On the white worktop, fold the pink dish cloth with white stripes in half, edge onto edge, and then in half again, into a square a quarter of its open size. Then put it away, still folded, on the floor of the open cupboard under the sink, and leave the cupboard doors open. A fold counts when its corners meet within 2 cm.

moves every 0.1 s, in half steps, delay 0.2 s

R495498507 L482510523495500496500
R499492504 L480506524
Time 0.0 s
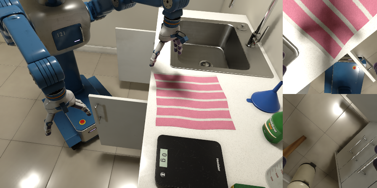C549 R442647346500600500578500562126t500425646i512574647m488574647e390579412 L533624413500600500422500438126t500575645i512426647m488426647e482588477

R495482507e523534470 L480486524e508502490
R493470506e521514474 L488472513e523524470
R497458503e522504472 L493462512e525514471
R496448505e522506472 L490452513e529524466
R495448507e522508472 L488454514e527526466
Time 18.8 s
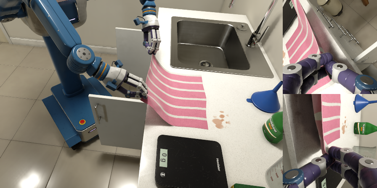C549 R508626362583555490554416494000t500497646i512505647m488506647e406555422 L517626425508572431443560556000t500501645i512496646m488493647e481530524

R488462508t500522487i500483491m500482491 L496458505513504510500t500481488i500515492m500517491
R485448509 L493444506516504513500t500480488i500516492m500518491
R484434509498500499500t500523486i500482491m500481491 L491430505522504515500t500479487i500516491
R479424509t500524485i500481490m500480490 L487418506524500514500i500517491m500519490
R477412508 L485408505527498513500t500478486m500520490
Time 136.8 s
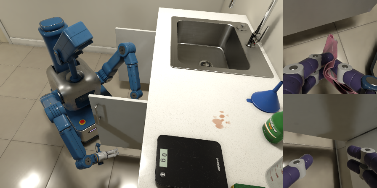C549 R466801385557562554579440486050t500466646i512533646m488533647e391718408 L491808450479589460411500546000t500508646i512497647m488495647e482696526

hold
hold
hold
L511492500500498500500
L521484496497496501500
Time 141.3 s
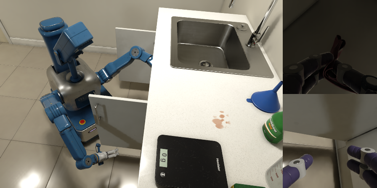C549 R467801385557562554579440486050t500466646i512533646m488533647e391718408 L591783481550586488433529432000t500507645i512497647m488495647e501714542

L484544485500504500500
L480554479500504500500
L478558474501504498500
L475562471503506497500
L474560468503506497500
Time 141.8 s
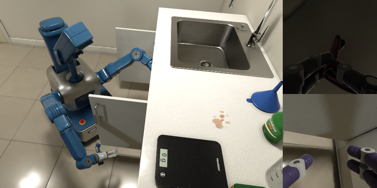C549 R467801385557562554579440486050t500466646i512533646m488533647e391718408 L588795476550586487431530434000t500507645i512497647m488495647e503715539

L471558465504506495500
L470558462505506493500
L470556462505506493500
L470554462506506491500
L469554459506506490500
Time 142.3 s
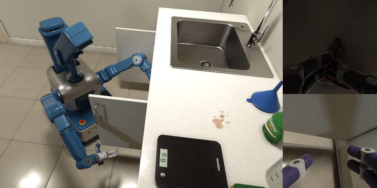C549 R467801385557562554579440486050t500466646i512533646m488533647e391718408 L581811467553584488429536439000t500507645i512497647m488495647e504716527

L469552459510506487500
L467550459511506483500
L467548459515506480500
L471544460518504477500
L474536464519502475500
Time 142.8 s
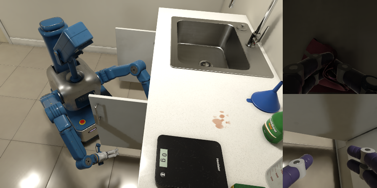C549 R467801385557562554579440486050t500466646i512533646m488533647e391718408 L574825455562578492431549446000t500507645i512497647m488495647e502719507

L476526469516502476500
L481518477513502479500
L487510484510502485500
L491506490506502490500
L495502496
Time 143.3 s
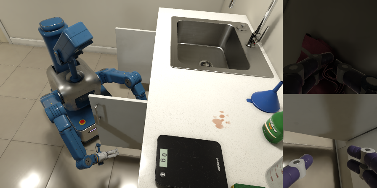C549 R467801385557562554579440486050t500466646i512533646m488533647e391718408 L569832447576565502442569457000t500507645i512497647m488495647e494727485

L497500501501500496500
hold
hold
hold
hold
